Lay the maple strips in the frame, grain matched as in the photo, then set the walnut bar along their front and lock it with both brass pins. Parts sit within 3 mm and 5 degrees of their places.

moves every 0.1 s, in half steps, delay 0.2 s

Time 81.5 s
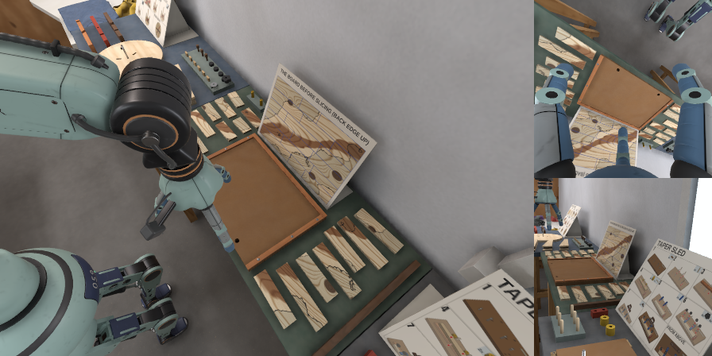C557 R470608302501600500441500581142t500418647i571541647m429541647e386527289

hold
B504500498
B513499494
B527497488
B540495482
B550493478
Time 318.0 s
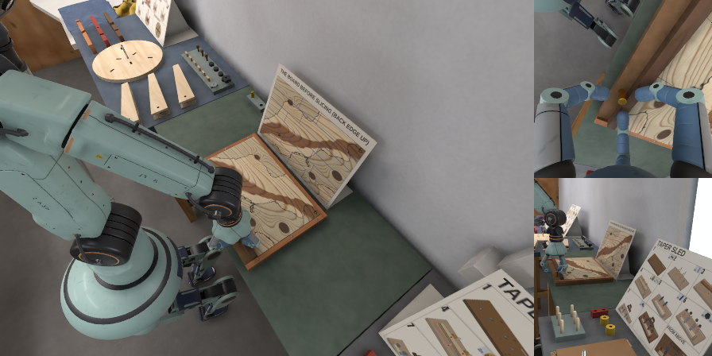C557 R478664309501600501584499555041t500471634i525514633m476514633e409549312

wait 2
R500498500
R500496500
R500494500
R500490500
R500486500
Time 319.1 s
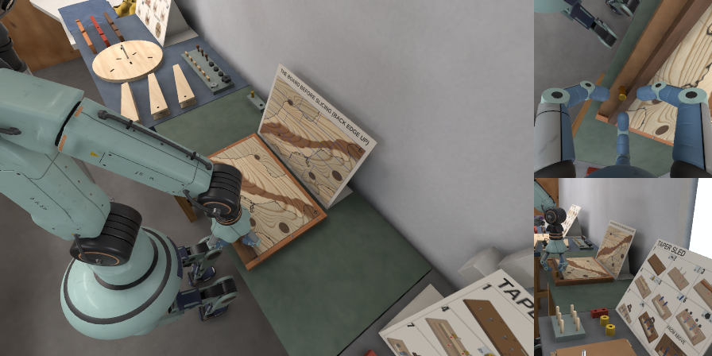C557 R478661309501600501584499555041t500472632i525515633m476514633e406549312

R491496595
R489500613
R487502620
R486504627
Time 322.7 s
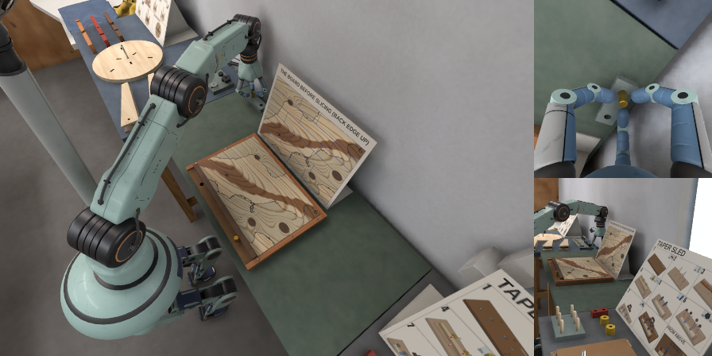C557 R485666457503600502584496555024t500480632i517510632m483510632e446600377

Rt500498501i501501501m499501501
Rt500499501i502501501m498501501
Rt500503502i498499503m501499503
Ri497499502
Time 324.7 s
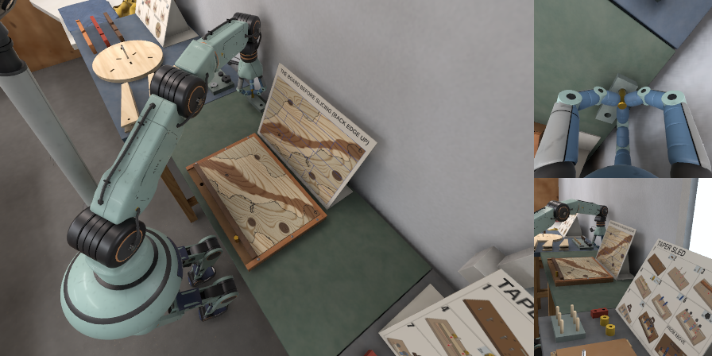C557 R485663457503600503584496555008t500487632i510505632m490505632e446600377

R500478500
R500486500
hold
hold
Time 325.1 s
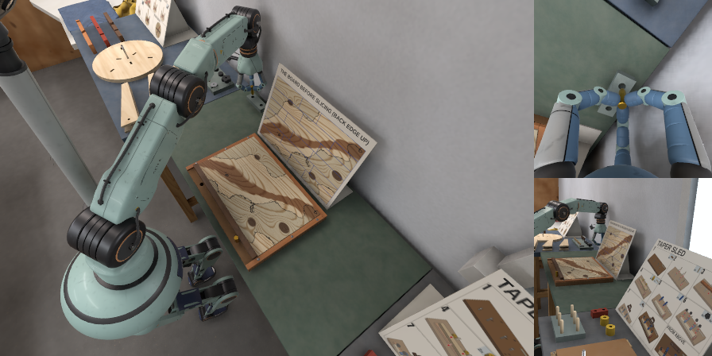C557 R485659458503600503584496555008t500487632i510505632m490505632e446600377

R499490493
R493480481
R483476453
R471482423
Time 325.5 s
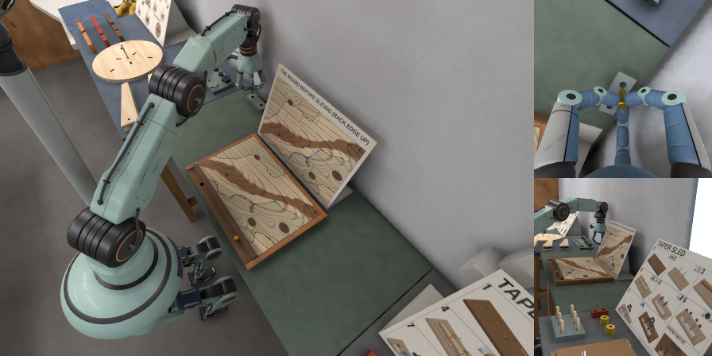C557 R484657455503600503584496555008t500487632i510505632m490505632e445597376

R463488397
R458496383
R455500377
R455502377499498501500
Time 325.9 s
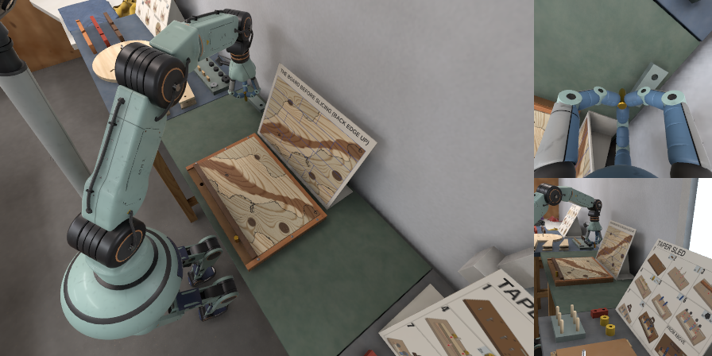C557 R477655436504600503584495555008t500487632i510505632m490505632e440573356

R455502377
R455502377
R455500377
R456500379
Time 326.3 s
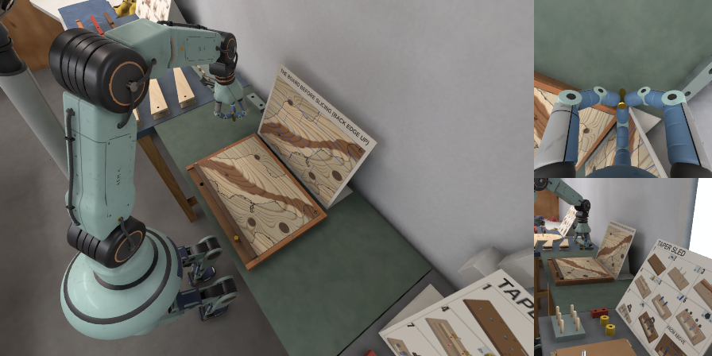C557 R468655409504600504583495555008t500487632i510505632m490505632e433558334

R456500379
R456500379
R455500377
R455500380
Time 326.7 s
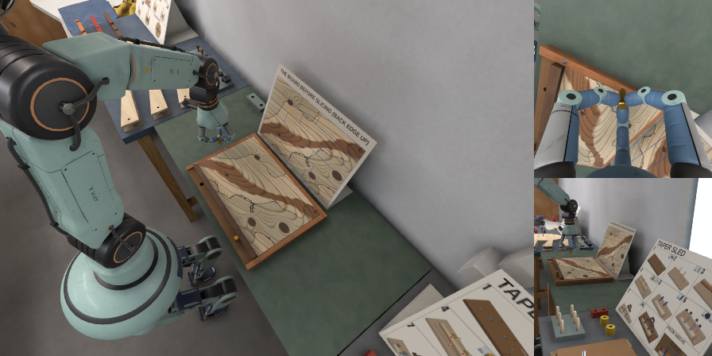C557 R457655380504600504583495555008t500487632i510505632m490505632e422550312

R460502391
R465504409
R476508437
R487510463
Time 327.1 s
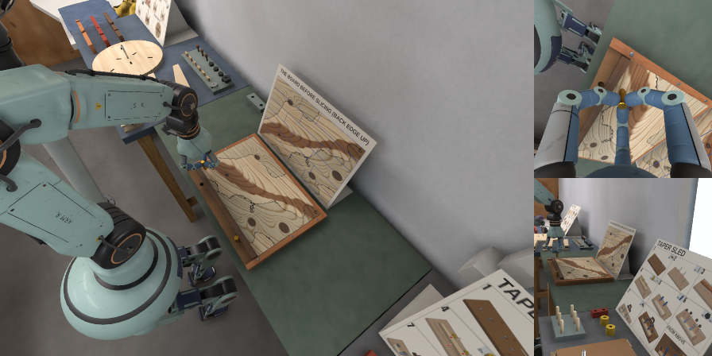C557 R449656360504600504583495555008t500487632i510505632m490505632e410549292

R495506486
R499502496
R500500500
hold
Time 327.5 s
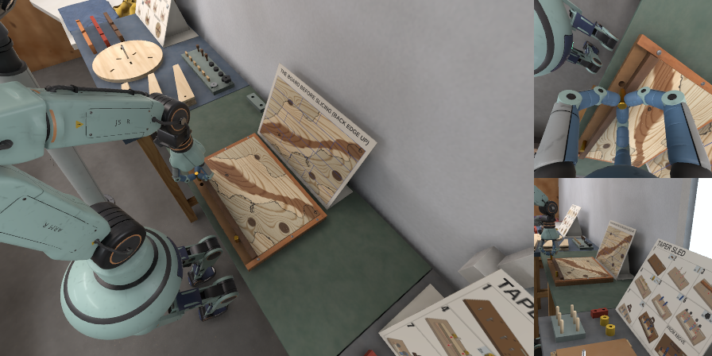C557 R447657355503600503583496555008t500487632i510505632m490505632e407550289

hold
R501508501497502503500
R501516501497502506500
R501520501498500504500
R500518500
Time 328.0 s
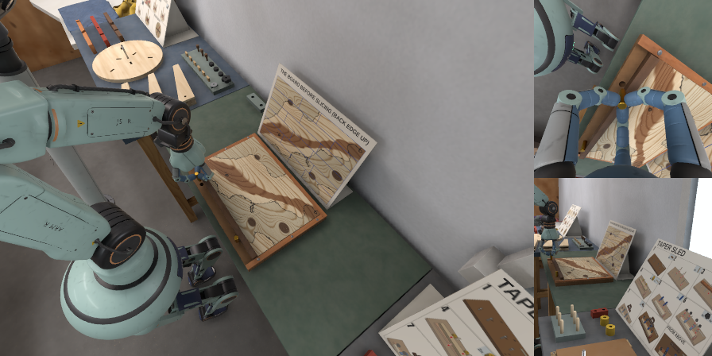C557 R447658355502600502584498555008t500487632i510505632m490505632e408549292

R500514500
R500512500
R500510500
R500508500
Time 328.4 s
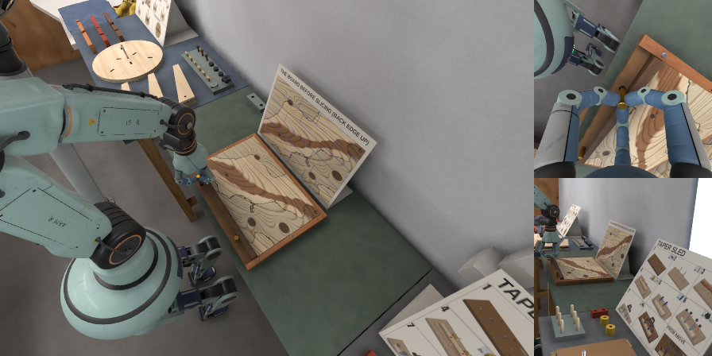C557 R447662355501600501584499555008t500487632i510505632m490505632e410549294

R500508500t500504498i496498498m504498498
R500510500
hold
hold
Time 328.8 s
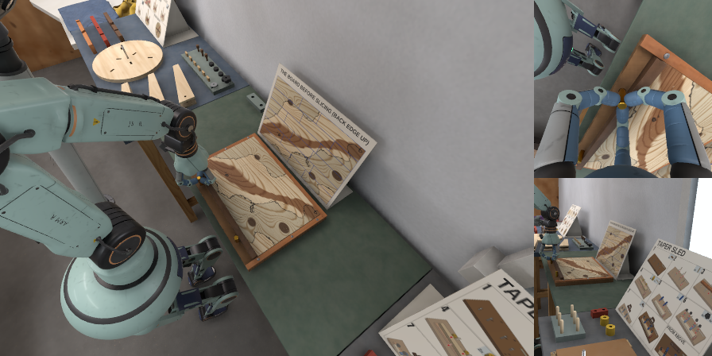C557 R447664355501600501584499555008t500487632i510505632m490505632e411549295

hold
Rt500502499i498498499m502498499
R500500500t500500499i499500500m501500500
Rt500498500i502501500m498501500
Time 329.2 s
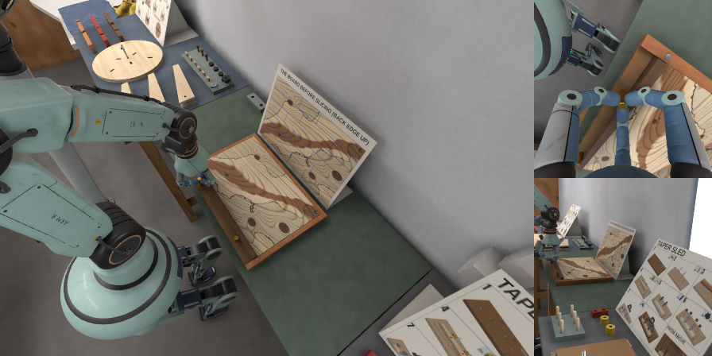C557 R447665355501600501584499555008t500487632i510506633m490505632e411549296

Rt500496500i504502500m496502500
Rt500490500i511506499m490506499
Rt500485501i515509500m486509500
Rt500489500i511507500m489507500
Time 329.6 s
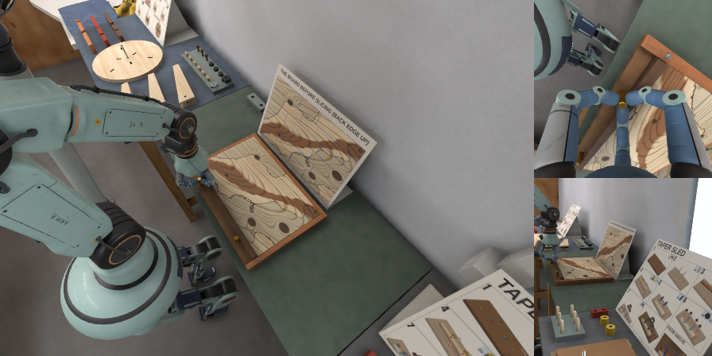C557 R447665355501600501584499555014t500484632i512507633m487507633e411549295

Rt500494500
hold
hold
hold
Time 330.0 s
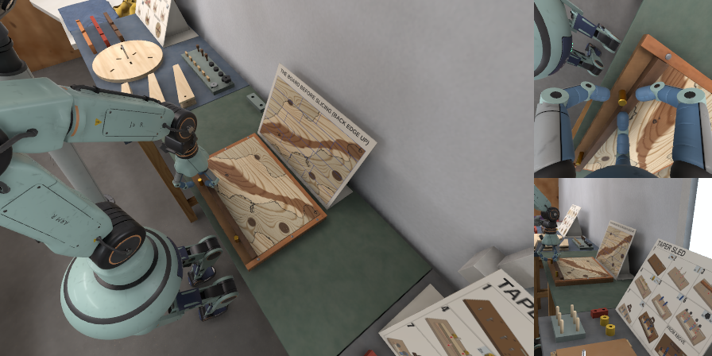C557 R447665355501600501584499555041t500471632i525514633m475514633e411549295

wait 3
R500496500
R500492500
R500488500
R500484500
R500474500
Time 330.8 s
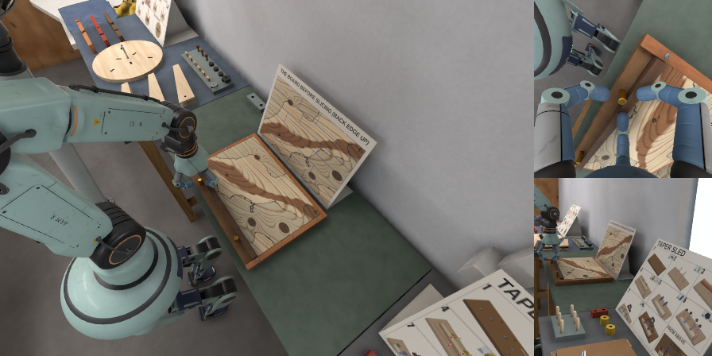C557 R447664355501600501584499555042t500471632i525514633m475514633e410549294

R500460500
R500438500
R500414500
R497412508
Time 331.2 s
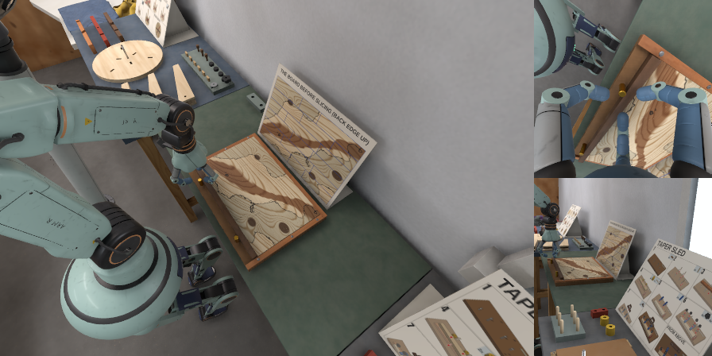C557 R447656355501600501584499555042t500471632i525514633m475514633e407550289

R494428525
R489452549499500501500
R481478573497500503500
R480494574
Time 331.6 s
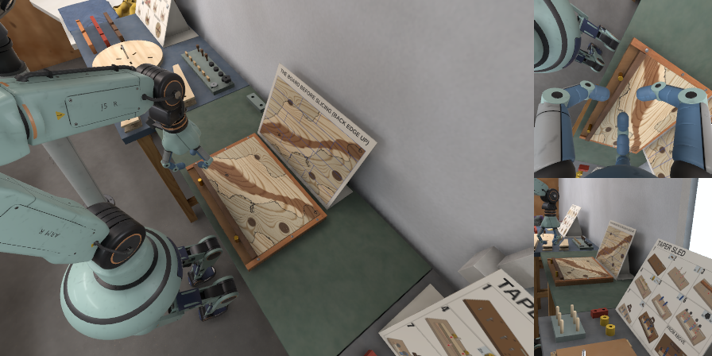C557 R446639359501600502584498555042t500471632i525515633m475514633e408550285

R484500556
R491500531
R497500511
hold
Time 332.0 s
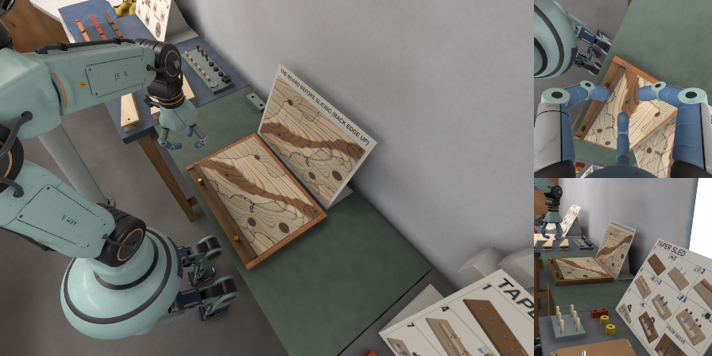C557 R443638372500600500584500555042t500471632i525515633m475514633e415550294

hold
hold
hold
Rt500495504i510505509m490506509
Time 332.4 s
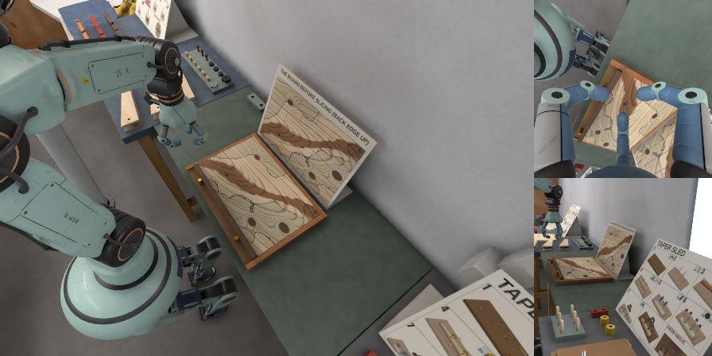C557 R442638373500600500584500555042t500471632i525515633m475514633e415550294

Rt500486512i519511514m481511514
Rt500470513i525514512m475514512
Rt500466509i529517506m472516506
Rt500464504i526515502m474515502
Rt500476501i522513500m478513500
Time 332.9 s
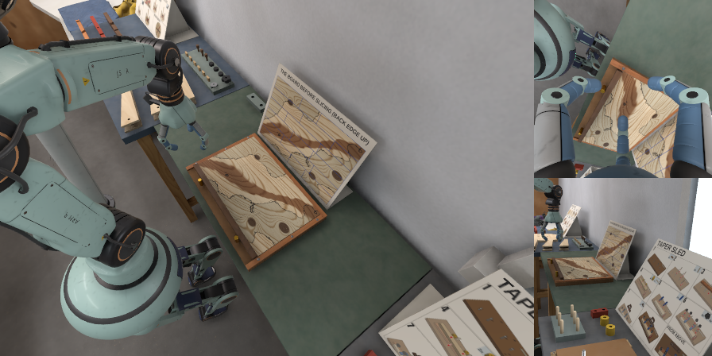C557 R442638373500600501584500555096t500445646i549528647m451528647e415550294

Rt500486500
Rt500493499
Rt500495499
Rt500498499
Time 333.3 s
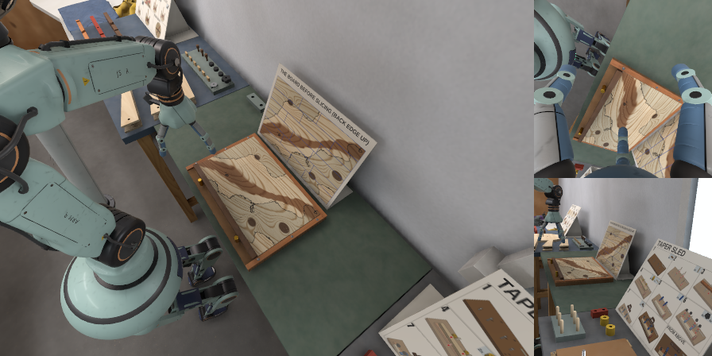C557 R442638373500600500584500555142t500419647i571541647m429541646e415550294

hold
Rt500501500
hold
hold
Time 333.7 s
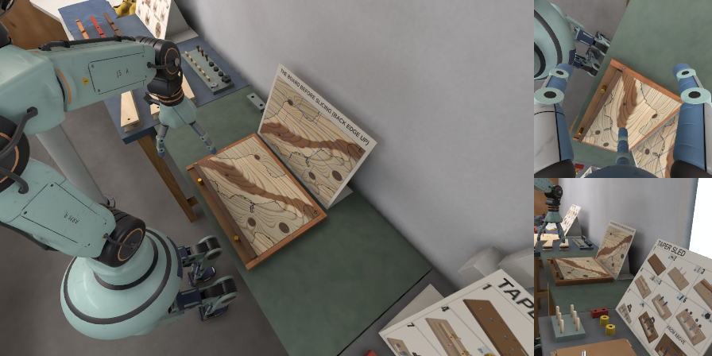C557 R442638373500600501584500555142t500418646i571541647m429541646e415550294

hold
hold
hold
hold
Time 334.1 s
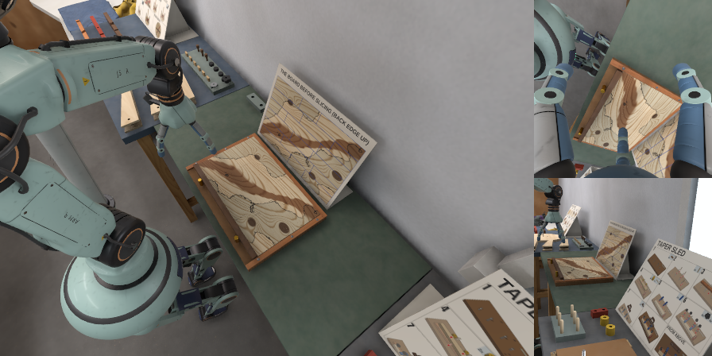C557 R442638373500600500584500555142t500418646i571541647m429541646e415550294

hold
hold
hold
hold
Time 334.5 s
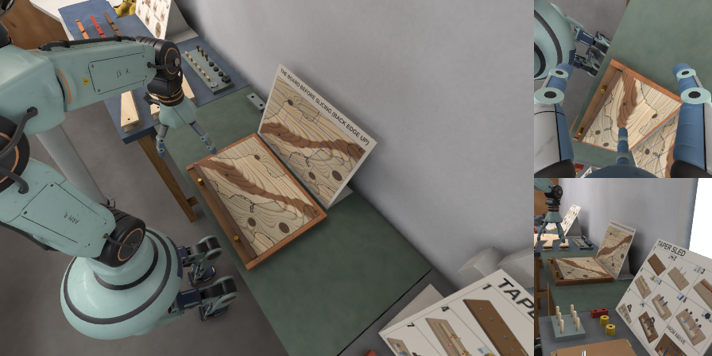C557 R442638373500600500584500555142t500418646i571541647m429541646e415550294

done
